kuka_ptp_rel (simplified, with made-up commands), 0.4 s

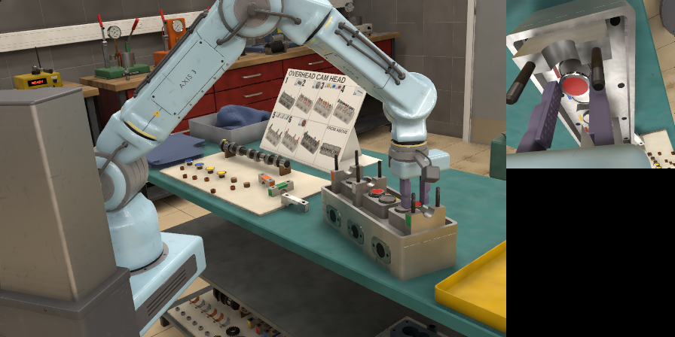R joints 78 41 14 93 -27 56 -115, 263 -514 136, 0 0 -100, -67 74 0, 29. Torso joints 505. Base. Camera -688 -627 535, 87 39 -32, 38 -92 -9

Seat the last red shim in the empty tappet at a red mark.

PTP_REL {A1 -0.03, A2 0.11, A3 -0.02, A4 -0.10, A5 -0.02, A6 -0.01, A7 0.02}
GRIP(0.5)
